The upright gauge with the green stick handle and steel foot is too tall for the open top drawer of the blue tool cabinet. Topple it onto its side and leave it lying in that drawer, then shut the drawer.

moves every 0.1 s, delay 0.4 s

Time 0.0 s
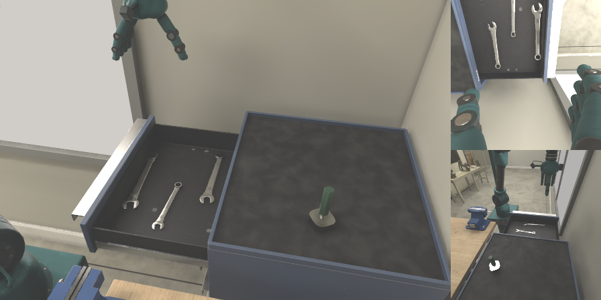C539 R457588458500600500402500519126t500424645i535574647m512574647r488574647l465574647

hold
R505501500501501499500t500503500i500496500m500496500r500496500l500496500
R512503499502503498500t500507500i500493500m500493500r500493500l500493500
R525506496503507497500t500510500i500491500m500491500r500491500l500491500
R539509491505511497500t500510499i500490499m500490499r500490499l500490499
R547512486505513496500t500509499i500490499m500490499r500490499l500490499
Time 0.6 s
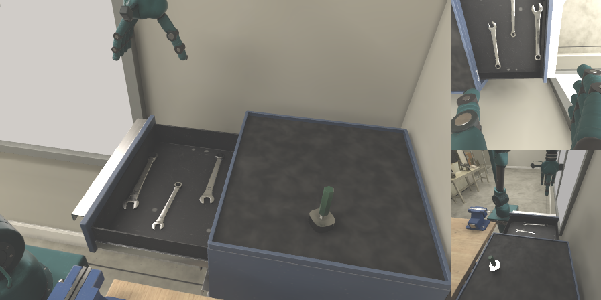C539 R457588458500600500402500519126t500424645i535573647m512573647r488573647l465573647

R548514481505515496500t500507500i500490500m500490500r500490500l500490500
R548514476504515497500t500507499i500490500m500490500r500490500l500490500
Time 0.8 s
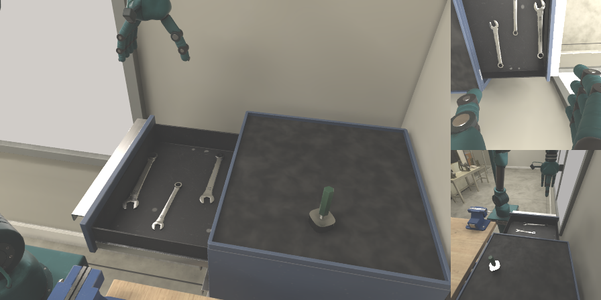C539 R460589458502600502403501523120t500429645i535568647m512568647r488568647l465568647

R547512472504515497500t500507499i500489500m500489500r500489500l500489500
R545512470503515497500t500508499i500489500m500489500r500489500l500489500
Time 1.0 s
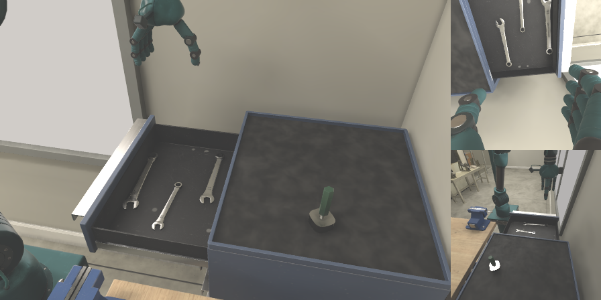C539 R472592455505600506406503533105t500436645i535559646m512559646r488559646l465559646

R542511468503515497500t500508500i500489500m500489500r500489500l500489500
R541512465503515497500t500509500i500488500m500488500r500488500l500488500
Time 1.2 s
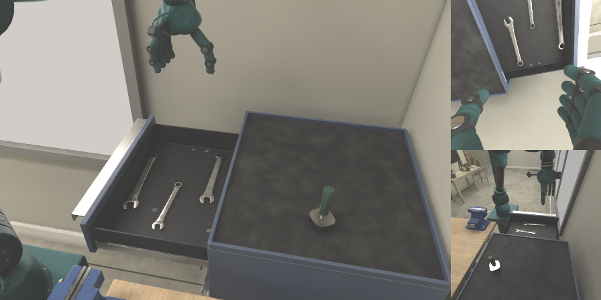C539 R479594452507599508409503541098t500439645i535555647m512555647r488555647l465555647

R541511462503515497500t500510500i500490500m500490500r500490500l500490500
R539512461503515497500t500511500i500495500m500495500r500495500l500495500
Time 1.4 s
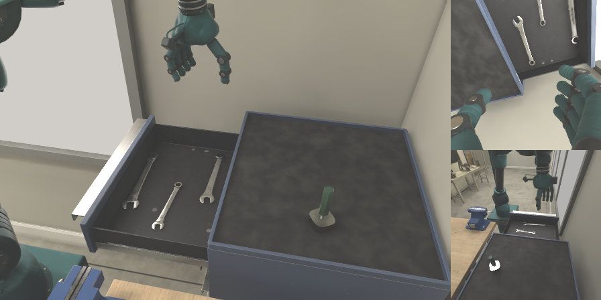C539 R489596446510599510414504551088t500442645i535548646m512548646r488548646l465548646

R537512460503515496500t500511500i500496500m500496500r500496500l500496500
R534512459503514496500t500511500i500498500m500498500r500498500l500498500
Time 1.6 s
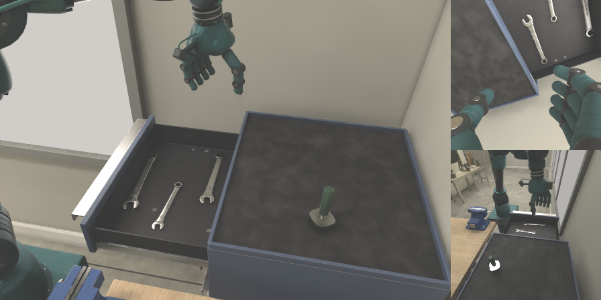C539 R498599439513599511420504560077t500446645i535542646m512542646r488542646l465542646

R534512458503514497500t500506500i500499500m500499500r500499500l500499500
R532511456503514497500t500507499i500496500m500496500r500496500l500496500
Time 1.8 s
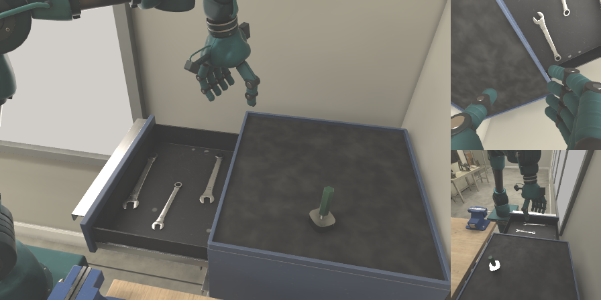C539 R509602429516598512429503570065t500452645i535535647m512535647r488535647l465535647

R529511455502514497500t500501500i500499500m500499500r500499500l500499500
R526511453502514497500t500503500
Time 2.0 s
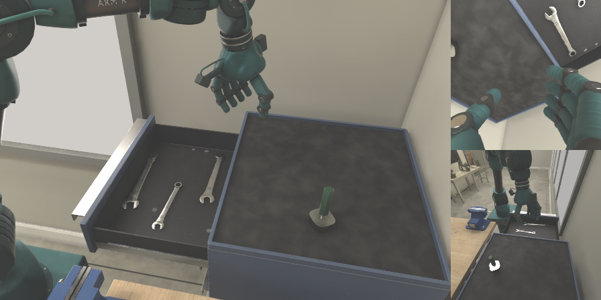C539 R516605420520597512437503577058t500458645i535534647m512534647r488534647l465534647

R526512452502514497500t500506500i500499500m500499500r500499500l500499500
R524511451503514496500t500513498i500496499m500496499r500496499l500496499
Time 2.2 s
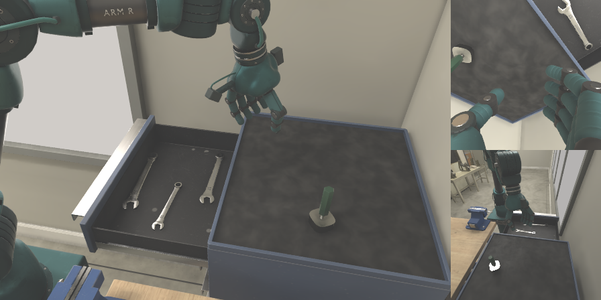C539 R521607413522597512443503582055t500460645i535534647m512534647r488534647l465534647

R520511453502513497500t500501500i500501500m500501500r500501500l500501500
R515508460502511497500t500499500
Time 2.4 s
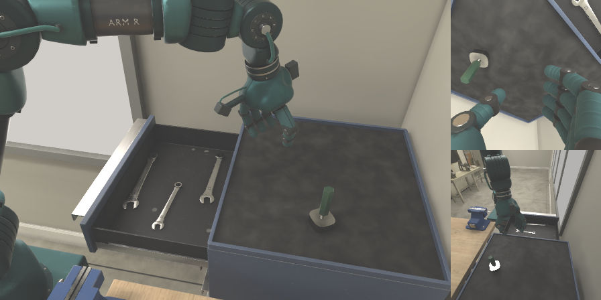C539 R527609404525596511452502588052t500462644i535532647m512532647r488532647l465532647

R511506472501507498500
R506503484500504499500
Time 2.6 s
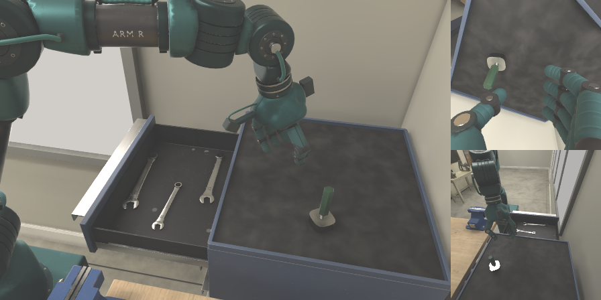C539 R534612391529595511463501593047t500466644i535531646m512531646r488531646l465531646

hold
hold
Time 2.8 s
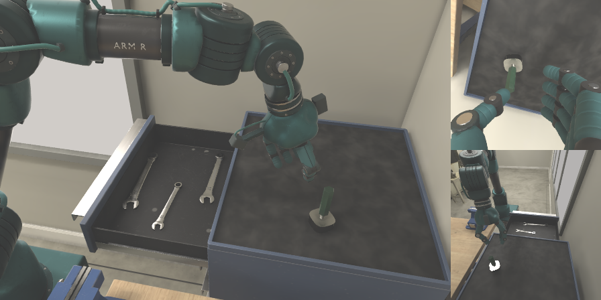C539 R537613384531595510469500595045t500468644i535531646m512531646r488531646l465531646

hold
hold
